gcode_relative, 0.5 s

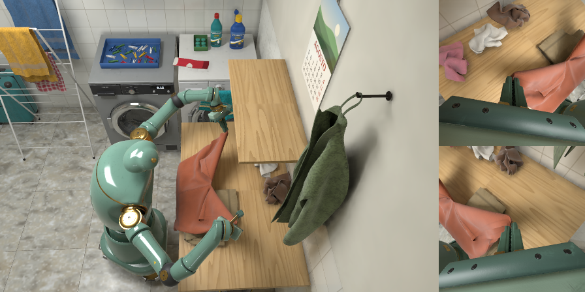R 584 -304 1077, 33 42 -84, 78 -62 0, 2. L 587 258 1078, 34 -41 -85, -77 -63 0, 3. Base. Camera 439 -893 2450, 6 60 -80, 100 -6 3

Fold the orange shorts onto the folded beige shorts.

T1 G91 G1 X0.0 Y0.0 Z0.0 A0.0 B0.0 C0.0 S1.3
T2 G91 G1 X0.0 Y0.0 Z0.0 A0.0 B0.0 C0.0 S1.1
M100 (base) 2.9 0.2 0.0
